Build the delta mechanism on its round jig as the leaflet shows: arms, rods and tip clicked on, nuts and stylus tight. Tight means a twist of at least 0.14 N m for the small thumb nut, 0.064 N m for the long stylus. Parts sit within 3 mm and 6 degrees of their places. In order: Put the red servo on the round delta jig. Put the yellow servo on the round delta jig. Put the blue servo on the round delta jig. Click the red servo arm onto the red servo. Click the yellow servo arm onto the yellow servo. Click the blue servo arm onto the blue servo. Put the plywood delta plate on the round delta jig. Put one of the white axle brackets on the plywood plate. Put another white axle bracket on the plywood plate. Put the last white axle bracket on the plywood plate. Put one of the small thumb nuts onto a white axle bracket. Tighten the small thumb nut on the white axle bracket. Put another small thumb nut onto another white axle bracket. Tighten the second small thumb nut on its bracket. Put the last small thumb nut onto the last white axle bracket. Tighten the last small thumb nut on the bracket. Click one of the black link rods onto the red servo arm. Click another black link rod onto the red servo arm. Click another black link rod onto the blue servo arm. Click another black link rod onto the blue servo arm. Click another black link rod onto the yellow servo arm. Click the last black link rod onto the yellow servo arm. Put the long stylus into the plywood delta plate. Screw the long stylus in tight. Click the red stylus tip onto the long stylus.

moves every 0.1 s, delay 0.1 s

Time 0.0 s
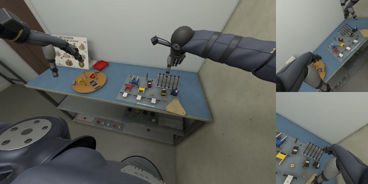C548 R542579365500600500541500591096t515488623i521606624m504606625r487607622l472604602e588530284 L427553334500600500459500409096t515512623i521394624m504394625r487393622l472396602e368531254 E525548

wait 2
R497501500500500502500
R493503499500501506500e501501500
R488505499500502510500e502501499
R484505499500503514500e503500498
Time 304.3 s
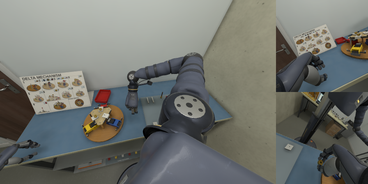C546 R489632338501600500497500400012t515533624i524560626m506560625r490542556l478542551e558556357 L360641282527589538519534408020t515470624i521436626m504436625r488435622l473433610e401610181 E445546

R444491494500483501500e433496515
R445492494500483501500e432496509
R445494493500483500500e432498502
R445495494500483500500e432500496
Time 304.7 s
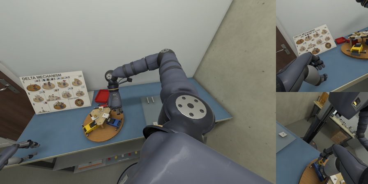C546 R465628335501600500523499403012t515533624i524560626m506560625r490542556l478542551e528555364 L361641282527589538519534408020t515470624i521436626m504436625r488435622l473433610e401610181 E445546

R450500494500485501500e439502492
R460506495500487501500
R474509497500491501500
R489510499500495501500
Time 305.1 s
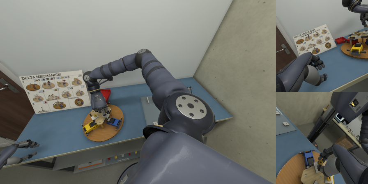C546 R444627333501600499545499411012t515533624i524560626m506560625r490542556l478542551e502555361 L361640282527588538519534408020t515470624i521436626m504436625r488435622l473433610e401609181 E445546

R498509500501498500500
hold
hold
hold
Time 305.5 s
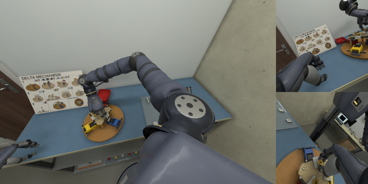C546 R440630332501600500549499413012t515533624i524560626m506560625r490542556l478542551e497557359 L360640282527589538519534408020t515470624i521436626m504436625r488435622l473433610e400609181 E445546

R500501500500500501500
R501503500
R501505500
R501507500
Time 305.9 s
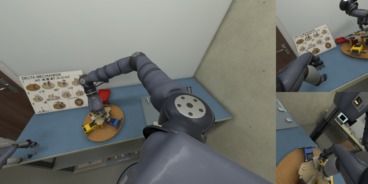C546 R440631333500600500549500413012t515533624i524560626m506560625r490542556l478542551e498557359 L361640282527588538519534408020t515470624i521436626m504436625r488435622l473433610e400609181 E445546

R500506500
R500503500
R500501500
hold
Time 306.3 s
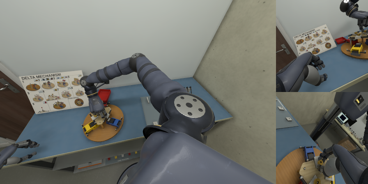C546 R440633333500600500549500413012t515533624i524560626m506560625r490542556l478542551e497558359 L361640282527588538519534408020t515470624i521436626m504436625r488435622l473433610e400609181 E445546

hold
R500501500500521500500e516498505
R500501500500543500500
R501500501500551500500t503514496m500493497r500501500
R501500500500551501500e544497508
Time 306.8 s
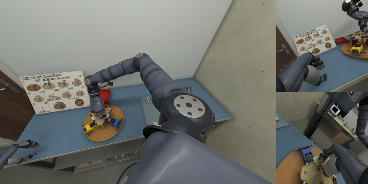C545 R441635333500600500520500402012t515533624i524560626m506560625r490542556l478542551e505559362 L361641282527588538519534408020t515470624i521436626m504436625r488435622l473433610e401610181 E445546

R500501500500552501500 Le501502501
R500501500500551500500e540490503 Le501504502
R500500500499544500500
R500501500500537501500e520484500 Le500500501
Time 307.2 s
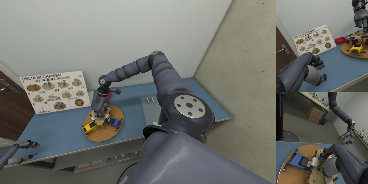C546 R440634333500600501447501415012t516533624i524560625m506559625r490543556l478542551e522556364 L360641282527588538519534408020t515470624i521436626m504436625r488435622l473433610e401610181 E445546

R500501501500533501500
R500500500500530500500
R500501500500527500500e505494499
R500501499500525500500e510507500
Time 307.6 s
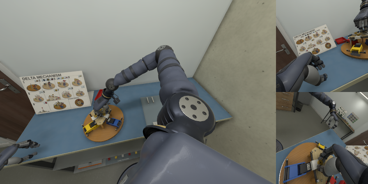C546 R440634333500600500412500452012t516533625i524560625m506559625r490543556l478542551e529550364 L360641282527588538519534408020t515470624i521436626m504436625r488435622l473433610e401610182 E445546

R500501500499525500500
R500501500500528500500
R500501500500531500500
R500501501500534500500
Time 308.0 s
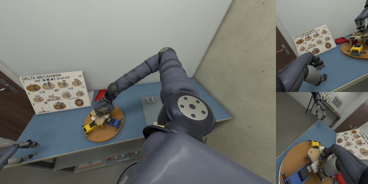C546 R440634332500600500401500489012t515533625i523560625m506559625r490543556l478542551e532554364 L360641282527589538519534408020t515470624i521436626m504436625r488435622l473433610e401610181 E445546

R499501501500539500500
R499501500500546499500
R499501501500551499500e460516499
R499501501501553499500
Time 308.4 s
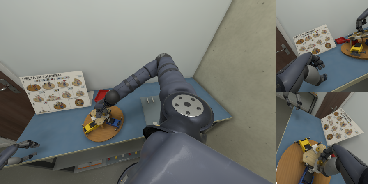C546 R440634332500600499411500545012t515533625i523560625m506559625r490543556l478542551e528562364 L360641282527589538519534408020t515470624i521436626m504436625r488435622l473433610e401610182 E445546

R499500501501552499500t501515495m500495498
R499501501501552499500e450517490
R499501501501552499500
R500501500500552499500e455507486
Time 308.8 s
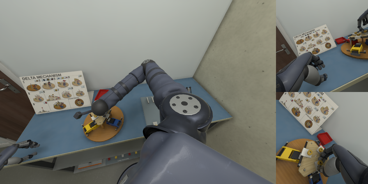C546 R440634333499600499468501595012t514532625i523559625m506559625r490543556l478542551e508568361 L360641282527588538519534408020t515470624i521436626m504436625r488435622l473433610e401610182 E445546

R500500500500537498500t505516495i499495498e467496490
R500500501501516498500
hold
hold
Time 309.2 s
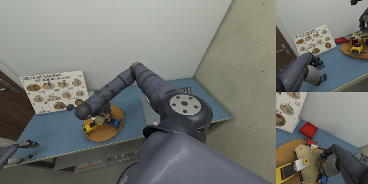C546 R440635333499600500519500598012t513532624i523559625m506559625r490543556l478542551e496570357 L361641282527588538519534408020t515470624i521436626m504436625r488435622l473433610e401610182 E445546

R500498500t504514496m500495498e497495500
R500497500499497499500t501506498i500497499m500498499e499488502
R500497500499478499500t499500500i500499500m500501500e509481506
R500498500500458500500t499498500i500501500m500502500
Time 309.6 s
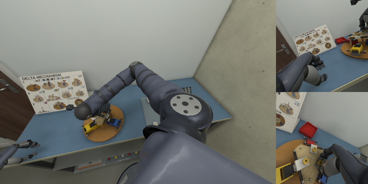C546 R440634332499600500518500598013t514532624i524560625m506559625r490543556l478542551e495567357 L361641282527588538519534408020t515470624i521436626m504436625r488435622l473433610e401610181 E445546

R501498500500448500500t500497500i500503500m500503500
R501499500500447500500t500497500i500504500m500503500
R501500500500447500500
R501501500500447500500m500502500r500498503l500499503e552487506
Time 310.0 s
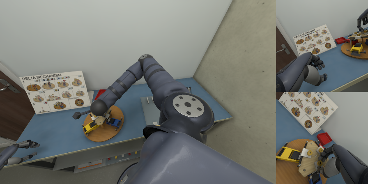C546 R440633332500600500450500587019t514529625i524562625m506563625r490543556l478542551e510561363 L360641282527588538519534408020t515470624i521436626m504436625r488435622l473433610e401610182 E445546

R501500500500448500500t501500500r500497504
R501500500500450500500t501501500r500498507l501498506e534484501
R501500500500457501500l500499504
R500499501499465501500r500499503l500500503
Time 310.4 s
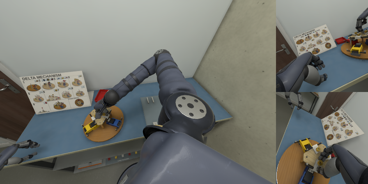C546 R440634332501600500404501527021t514528625i524564625m506564625r490540560l478540554e528555364 L360641282527588538519534408020t515470624i521436626m504436625r488435622l473433610e401610181 E445546

R500500501499469500500i500501500r500500502l500500502
R499500501499472500500r500500502e489475499
R499500501500476500500
R499499502501478500500r500500502l501500501e494492500
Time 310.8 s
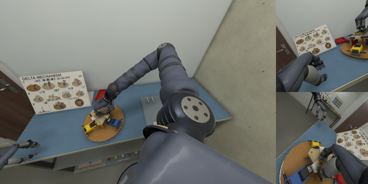C546 R441634332500600500402500478021t514529625i524565625m506564625r490540564l478540558e529547364 L361641282527588538519534408020t515470624i521436626m504436625r488435622l473433610e401610181 E445546

R500500501500479500500r500500501
R501500500499479500500e505518502
R500500500500476500500l500499501e504526502
R500500500500468500500e498532501 Le500501500
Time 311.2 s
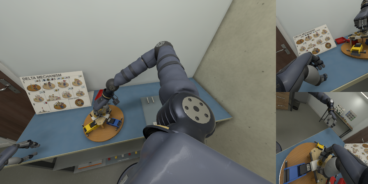C546 R440634332500600500414500449021t514529625i524565625m506564625r490540566l479540559e527548364 L361641282527588538519534408020t515470624i521436626m504436625r488435622l473433610e401611182 E445546

R500500499500460500500
R500500499500454500500
R499500500500450501500
R499500500500447500500
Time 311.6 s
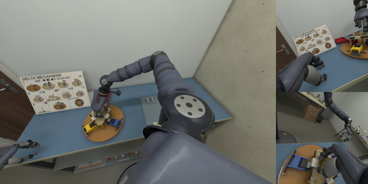C546 R441634332500600500455500411021t514529625i524565625m506565625r490540566l478539560e521558364 L361641282527589538519534408020t515470624i521436626m504436625r488435622l473433610e401611181 E445546

R500500500500447500500e452505492
R500500500500462500500
R500500500501484500500
hold
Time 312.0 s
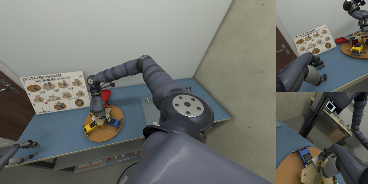C546 R441634332499600499523499403021t514529625i524565625m506565625r490540566l478539560e505562361 L361642282527588538519534408020t515470624i521436626m504436625r488435622l473433610e402611182 E445546

hold
hold
hold
hold
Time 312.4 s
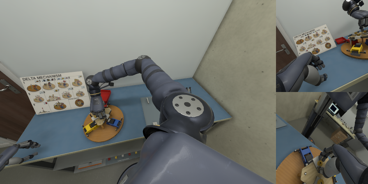C546 R440635332499600500526500403021t514529625i524565625m506565625r490540566l478539560e504562361 L360642282527588538519534408020t515470624i521436626m504436625r488435622l473433610e401611182 E445546

R499500500
hold
hold
R501500500500499499500t501503500i500498500m500498500
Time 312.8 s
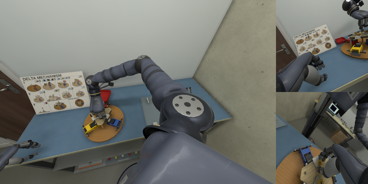C546 R440635332499600500526500403021t514529625i524565625m506565625r490540566l478539560e504562361 L361642282527588538519534408020t515470624i521436626m504436625r488435622l473433610e401611182 E445546

Rt501506500i500495500m500495500
R500501499i500495500m500495500
R500501500500504500500t500501500i500495500m500495500
R501501500500522500500t500503499i500499499m500499499
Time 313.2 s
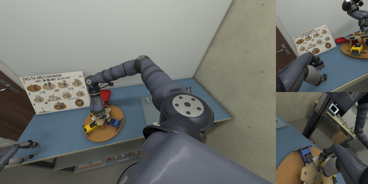C546 R440635332500600500527500404015t515531625i524562626m506561626r490540566l478539560e504562361 L361642282527588538519534408020t515470624i521436626m504436625r488435622l473433610e402611182 E445546

R501501500501542500500t500508498i499497499m500497499r500500499l501500499e538496508
R501500500500552500500t501514495i499495498m500495497r500500497l501500497
R501499500500553500500t503517495i499493498m500493497e545491505
R500500500500548500500r500500497
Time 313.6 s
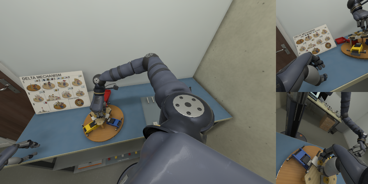C546 R440634332501600501475501403013t514533624i524561625m506560625r490540565l479539559e516560363 L361641282527588538519534408020t515470624i521436626m504436625r488435622l473433610e401610181 E445546

R500500499500543501500t504514496r500500497l501501497e528485501
R500500499500538501500i498493498
R500500499500531501500t504513496i498494498r500500497
R500500499500527500500t504515495i498493497r500501497l500500498e507487500
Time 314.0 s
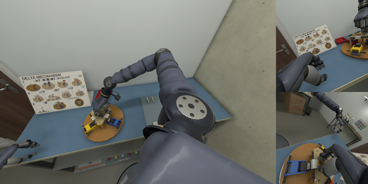C546 R440634333501600500421501439012t514533624i524560625m507560625r490540561l479540555e529554364 L360640282527588538519534408020t515470624i521436626m504436625r488435622l473433610e401610181 E445546

R500500499500526500500l500500498
R500500499500526500500r500501497l500500498
R500500499500527500500i499493498l500501498
R500500499501529500500
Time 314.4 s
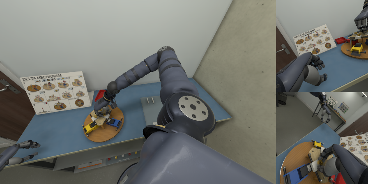C546 R441635332501600500403501474012t515533624i524560625m507560625r490541558l479540553e531552364 L361642282527588538519534408020t515470624i521436626m504436625r488435622l473433610e402611182 E445546

R500500499501530500500r500501499e498512500
R499500499500535500500
R499500499500543500500
R499500500501549500500r499501499l500501500e467516500
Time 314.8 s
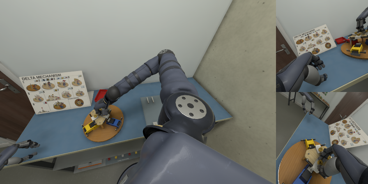C546 R441634332500600499402501520012t514533624i524560625m507560625r490541557l479541551e531557364 L360641282527589538519534408020t515470624i521436626m504436625r488435622l473433610e401610181 E445546

R499500500501552499500
R499500500501554499500e446515494
R499500500501554499500
R499500500501554499500
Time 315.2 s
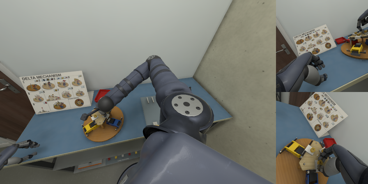C546 R441634332500600499443501582012t515533624i524561625m507560625r490542556l478542551e514563363 L360641282527589538519534408020t515470624i521436626m504436625r488435622l473433610e401610181 E445546

R499500500501554499500e454516485
R499500500501544498500e462502488
R499499500501523498500
R500499501
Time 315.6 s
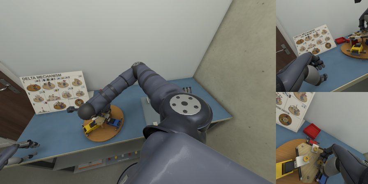C546 R440634332499600499513501599012t515533624i524560625m507560625r490542556l478542551e497569358 L361641282527588538519534408020t515470624i521436626m504436625r488435622l473433610e401611182 E445546

hold
hold
Rt504513496r500501500e498496500
R499498501500497500500t502506498i499497499m500497499e498489501
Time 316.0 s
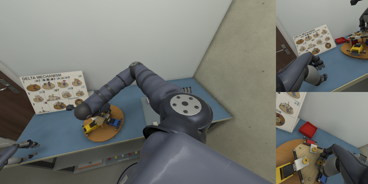C546 R440634332500600500519500598012t515533624i524560625m507560625r490542556l478542551e495569357 L360641282527588538519534408020t515470624i521436626m504436625r488435622l473433610e401610182 E445546

R500498501500478500500t500499500i500501500m500501500r500499500e509481506
R500498501500458500500t500499500i500502500m500502500r500499500
R500499500500449500500t500498500i500503500m500504500
R500500500500447500500t500498500i500503500
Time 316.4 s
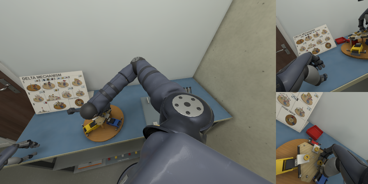C546 R441634333500600500487500599016t515531625i524561625m507561625r490542556l478542551e500562360 L361641282527588538519534408020t515470624i521436626m504436625r488435622l473433610e401610182 E445546

R501500500500446500500i500502500
R501499500499446500500
R501500500499447500500e546484503
R501500500500449500500m500501500r500499502l500500502
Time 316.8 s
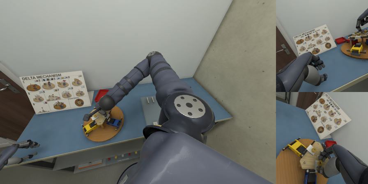C546 R440634332501600500420501560020t515529625i524564625m507564625r490542556l478542551e520557364 L361641282527588538519534408020t515470624i521436626m504436625r488435622l473433610e401610181 E445546

R501500500499456500500r500499506l501498505
R500499500499465501500r500500505l500499503
R499499500499469501500r500500503l501498505e498480499
R500500500499471500500i500501500r500500502l500499504
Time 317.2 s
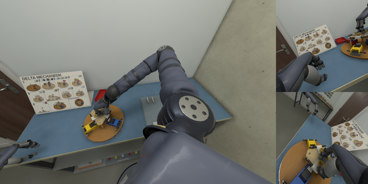C546 R441634332501600500400501499021t515529625i524564625m507565625r490541561l478540555e530551364 L361641282527588538519534408020t515470624i521436626m504436625r488435622l473433610e401610181 E445546

R499500501500476500500r500500502l501499503
R499500502500479500500r500500502l500500502e494493500
R499500501500480500500r500500502
R501500500500479500500r500500502e506520502
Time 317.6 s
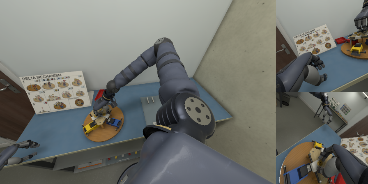C546 R440634333501600501407501462021t515529625i524565625m507565625r490541563l479539559e526543364 L361641282527588538519534408020t515470624i521436626m504436625r488435622l473433610e401611182 E445546

R501500500500476500500e506529502
R501500500499468500500e499532501 Le500501501
R500500499499461500500r500499501
R500500499499454500500
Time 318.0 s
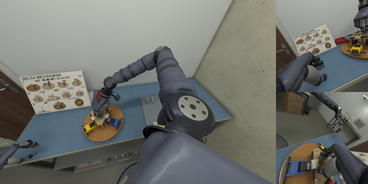C546 R440634333501600501428501431021t515529625i524565625m507565625r490541565l478539559e526554364 L360641282527589538519534408020t515470624i521436626m504436625r488435622l473433610e401611181 E445546

R499500499500449500500
R499500500500447500500
R499500500500447500500
R500500500500463500500e465501493
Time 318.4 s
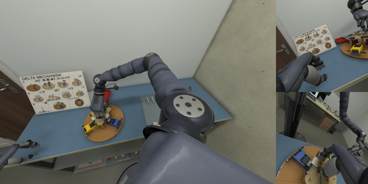C546 R441634332500600500493500400021t515529625i524565625m507565625r490540566l478539559e512560363 L361641282527589538519534408020t515470624i521436626m504436625r488435622l473433610e402611182 E445546

R500500500500484500500
hold
hold
hold
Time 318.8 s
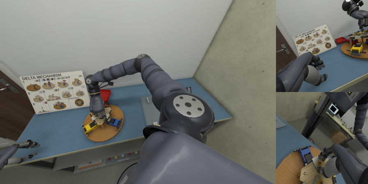C546 R440633332500600499526499404021t515529625i524565625m507565625r490540566l478539559e504560361 L361641282527588538519534408020t515470624i521436626m504436625r488435622l473433610e402611182 E445546

hold
Rt500506500i500496500m500495500
R500501500
Rt500506500i500496500m500495500
